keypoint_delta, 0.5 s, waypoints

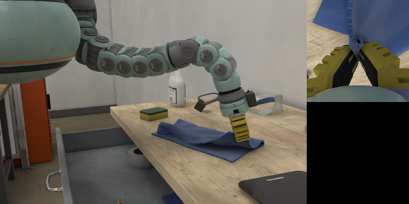R 221 278 851, 26 97 -2, 10 0 100, 2. Camera 1233, -1 21 98, 100 3 0

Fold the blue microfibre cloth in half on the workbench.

R490511478500500495501500504
